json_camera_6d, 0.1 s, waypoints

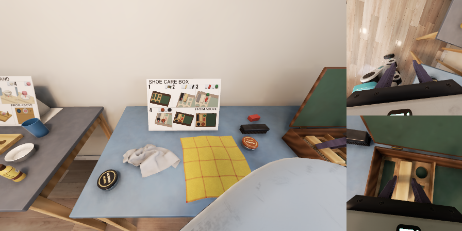R 729 145 549, 0 47 88, 100 -1 1, 52. L -389 297 178, 0 77 64, -45 -57 68, 61. Base. Head -32 40. Camera 524, 0 -77 -64
{"right": {"position": [0.729, 0.145, 0.549], "rotation": [-0.012, -0.882, 0.471, 1.000, -0.009, 0.009], "gripper": 0.052}, "left": {"position": [-0.389, 0.297, 0.178], "rotation": [-0.892, 0.294, -0.344, -0.452, -0.572, 0.685], "gripper": 0.061}, "base": [0.000, 0.000, 0.000], "head": [-0.559, 0.697]}

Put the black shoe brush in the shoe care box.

{"right": {"position": [0.719, 0.107, 0.517], "rotation": [-0.011, -0.883, 0.470, 1.000, -0.008, 0.009], "gripper": 0.055}, "left": {"position": [-0.389, 0.297, 0.178], "rotation": [-0.892, 0.294, -0.343, -0.452, -0.572, 0.685], "gripper": 0.061}, "base": [-0.001, 0.000, 0.000], "head": [-0.556, 0.697]}
